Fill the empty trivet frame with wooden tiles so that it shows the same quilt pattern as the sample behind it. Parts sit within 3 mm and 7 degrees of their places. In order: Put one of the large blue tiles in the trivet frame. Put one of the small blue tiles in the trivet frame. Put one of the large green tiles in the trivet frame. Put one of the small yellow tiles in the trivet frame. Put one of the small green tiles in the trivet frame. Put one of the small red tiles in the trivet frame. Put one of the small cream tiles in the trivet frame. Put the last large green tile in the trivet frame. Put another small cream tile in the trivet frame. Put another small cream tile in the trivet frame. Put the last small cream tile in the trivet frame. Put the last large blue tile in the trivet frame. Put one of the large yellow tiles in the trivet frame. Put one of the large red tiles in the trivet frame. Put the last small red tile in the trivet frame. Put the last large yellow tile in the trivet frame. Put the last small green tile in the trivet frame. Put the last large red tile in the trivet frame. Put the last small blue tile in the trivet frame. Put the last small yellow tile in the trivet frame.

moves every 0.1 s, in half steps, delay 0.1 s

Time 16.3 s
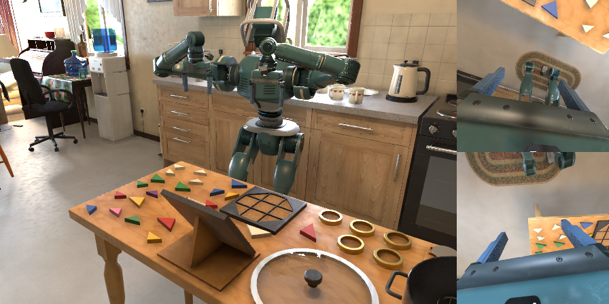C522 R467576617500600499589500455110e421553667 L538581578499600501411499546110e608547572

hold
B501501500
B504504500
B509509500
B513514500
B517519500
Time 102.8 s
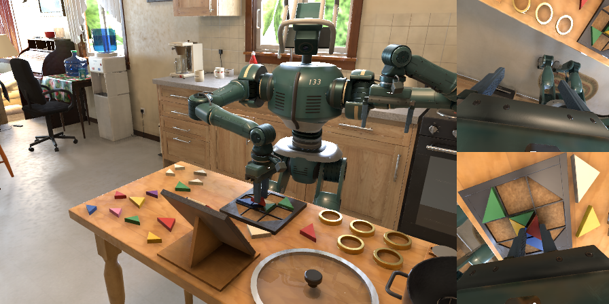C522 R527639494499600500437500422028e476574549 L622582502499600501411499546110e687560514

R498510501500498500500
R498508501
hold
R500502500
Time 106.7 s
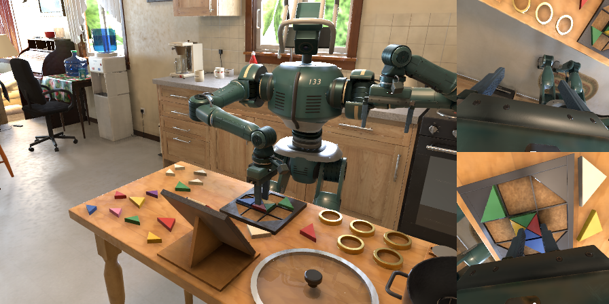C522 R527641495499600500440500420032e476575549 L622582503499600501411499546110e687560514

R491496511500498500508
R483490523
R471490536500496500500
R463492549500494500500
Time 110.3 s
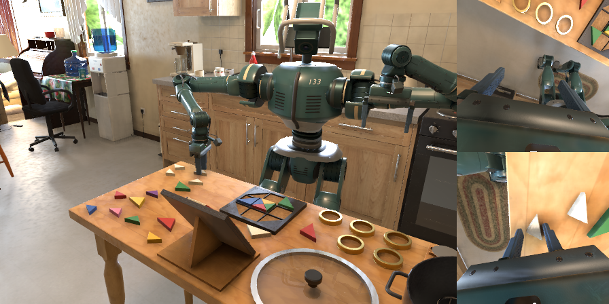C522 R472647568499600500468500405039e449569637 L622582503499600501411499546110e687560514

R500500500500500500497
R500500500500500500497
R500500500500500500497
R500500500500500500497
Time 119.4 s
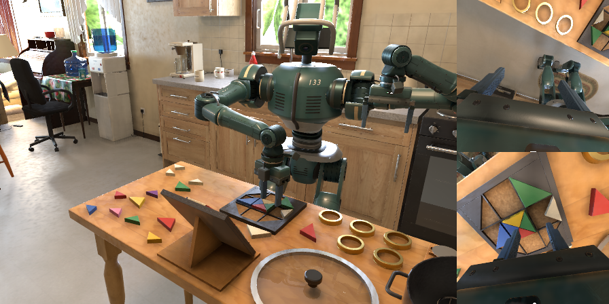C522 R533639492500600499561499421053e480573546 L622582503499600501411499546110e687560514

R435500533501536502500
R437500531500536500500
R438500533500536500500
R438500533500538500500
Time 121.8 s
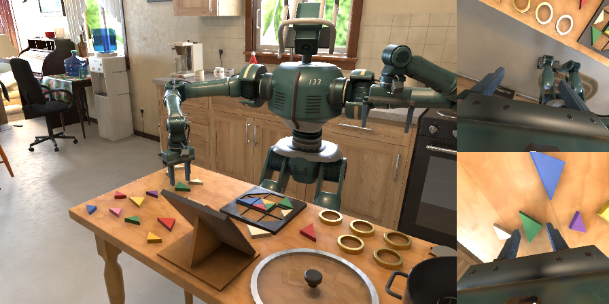C522 R455643534499600500422500438053e445572607 L622582503499600501411499546110e687560514

R500520500
R500514500
R500506500
hold
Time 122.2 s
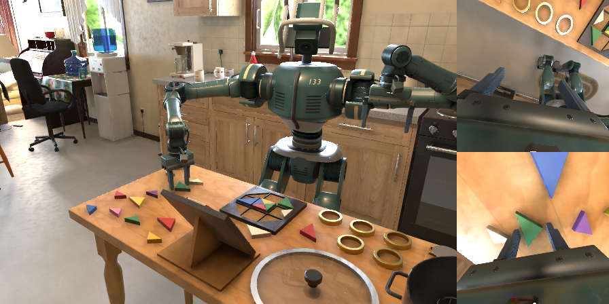C522 R454647534499600500421500438053e445573607 L622582503499600501411499546110e687560514

hold
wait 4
R500498500500500500497
hold
R500498500500500500497
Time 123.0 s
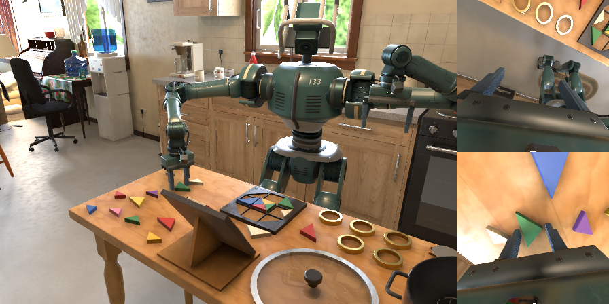C522 R454647534499600500421500438050e445573607 L622582503499600501411499546110e687560514

hold
R500500500500500500497
hold
R500500500500500500497
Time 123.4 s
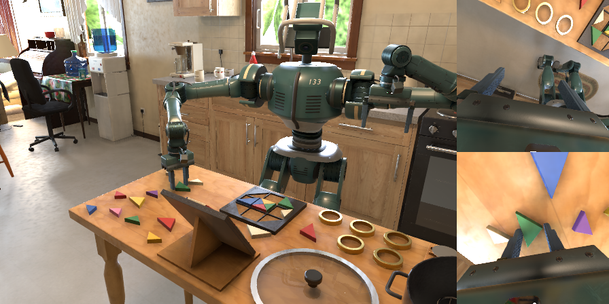C522 R454647534499600500421500438044e445573607 L622582503499600501411499546110e687560514

hold
R500500500500500500497
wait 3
R501482502
R503466500e498482501
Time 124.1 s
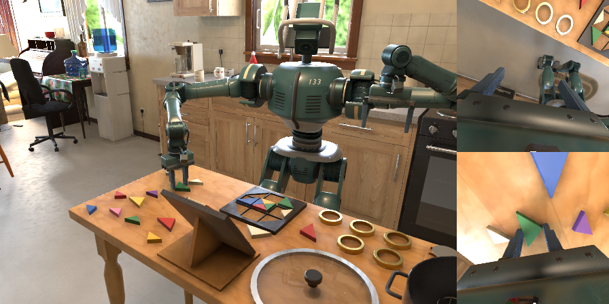C522 R454647534499600500421500438041e445573607 L622582503499600501411499546110e687560514

R509462495500506500500
R516468491500512500500
R526478488502518499500
R534486484502524499500
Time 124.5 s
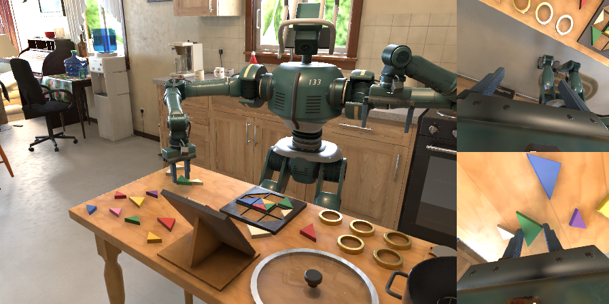C522 R457639533499600500418500443041e445570607 L622582503499600501411499546110e687560514

R545492479500530500500
R551496476500534500500
R553500475500536500500
R553500475500536500500
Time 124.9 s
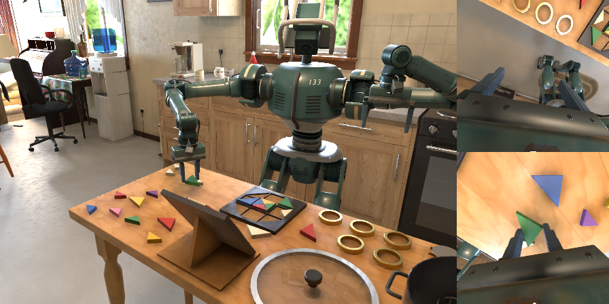C522 R466638529500600501407500464041e445570601 L622582503499600501411499546110e687560514

R552500478500536500500
R554500477500536500500
R554502477500538500500
R553502475500538500500
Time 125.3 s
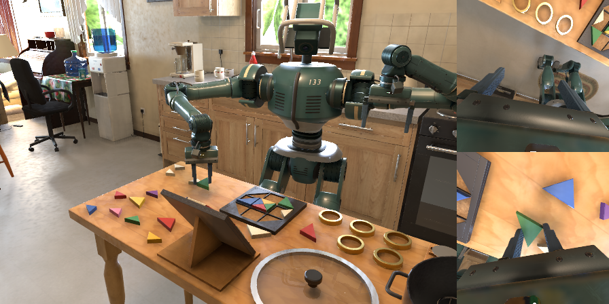C522 R478638523500600501400500490041e447571592 L622582503499600501411499546110e687560514

R553502475500536500500
R553500475500536500500e517500456
R554500477500538500500
R554502477500538500500
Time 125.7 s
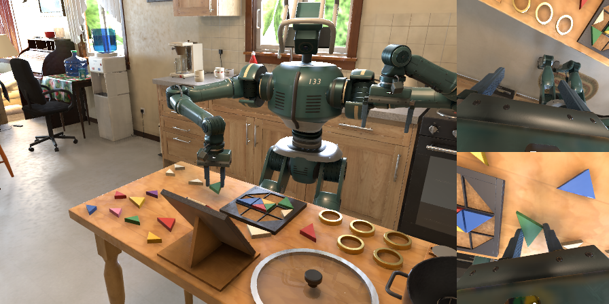C522 R489638518500600501402500518041e450572583 L621582503499600501411499546110e687560514

R553502475499536498500
R553500475499536498500
R554500477500536500500
R552498478500536500500
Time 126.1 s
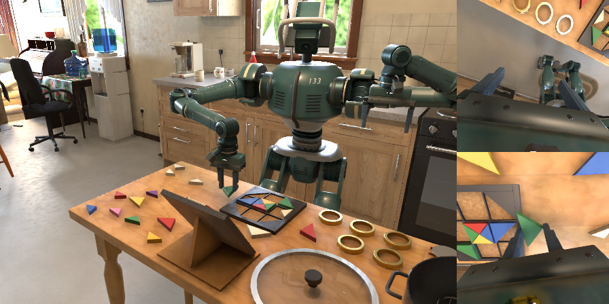C522 R501639513501600501410500544041e455574573 L622582503499600501411499546110e687560514

R553498475500536500500
R553498475500536500500
R553498475500538500500e534498457
R551498476500538500500
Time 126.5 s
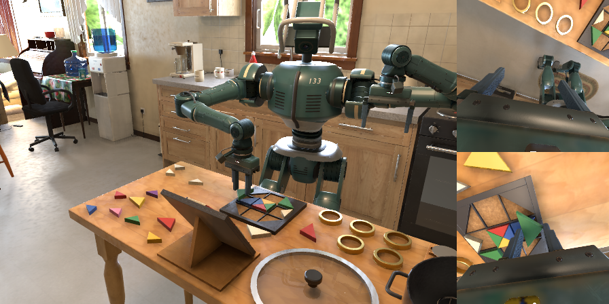C522 R512638508501600501426500567041e461575564 L622582503499600501411499546110e687560514

R553498475500536500500
R551500474500536500500
R553500475497536500500
R552500478497536500500
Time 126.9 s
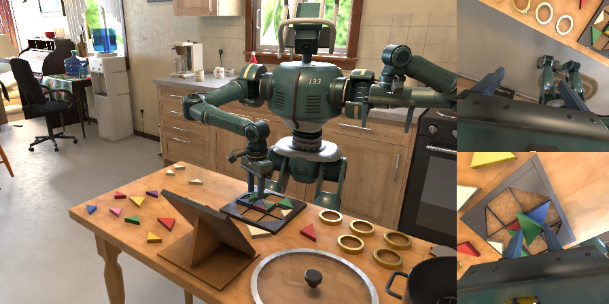C522 R524638502501600501447499585041e469575555 L622582503499600501411499546110e687560514

R554500477500536500500
R553502475500536500500
R545502479500532500500
R536504484500528500500
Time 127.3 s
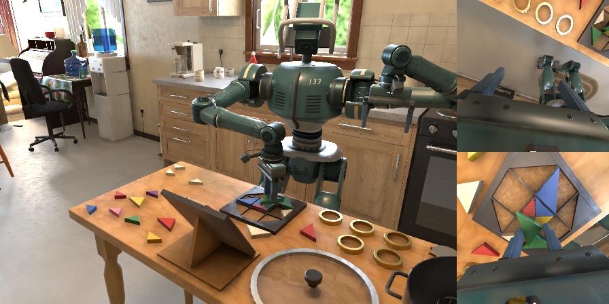C522 R535638497501600500472500596041e479577548 L622582503499600501411499546110e687560514

R526506488500520500500
R518508490499512498500
R509510495499506498500
R503510500500502500500
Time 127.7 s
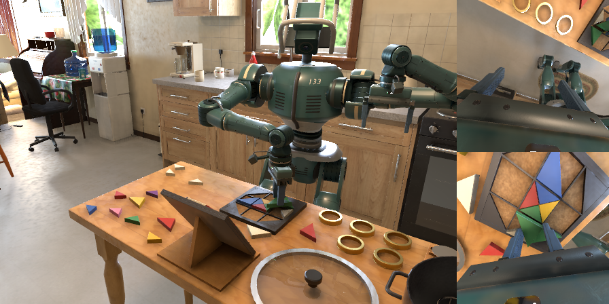C522 R541640495501600500485500599041e485578544 L622582503499600501411499546110e687560514

R500508500
R502506499
hold
hold
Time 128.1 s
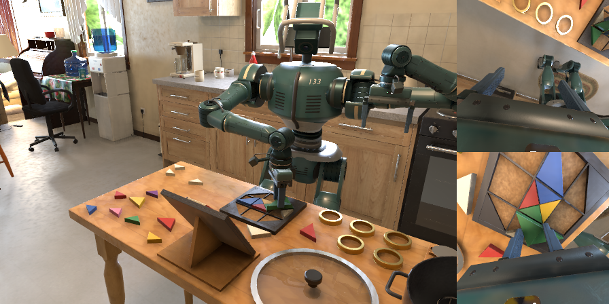C522 R541641495501600500486500599041e485579544 L622582503499600501411499546110e687560514

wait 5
R503500500
R504502499
R503504500
R500508500
R500510500
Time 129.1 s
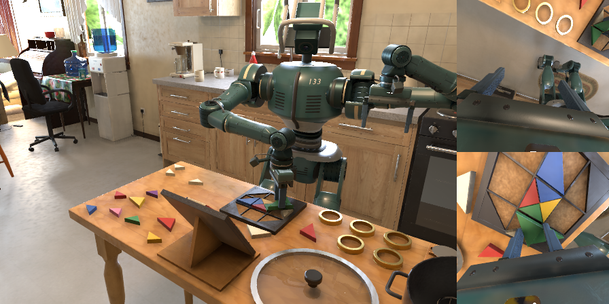C522 R541642495501600500486500599041e486579544 L622582503499600501411499546110e687560514

R502510499
R503508500
R501506502
R500504500
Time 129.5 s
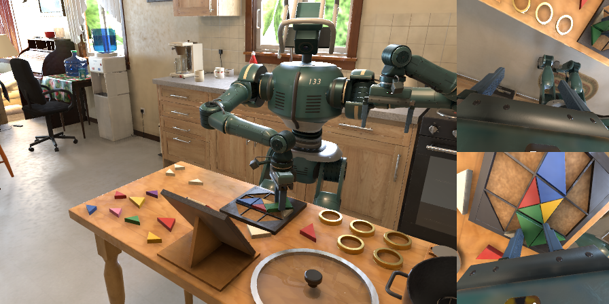C522 R542644495501600500486500599041e486580544 L622582503499600501411499546110e687560514

R500502500
hold
hold
hold
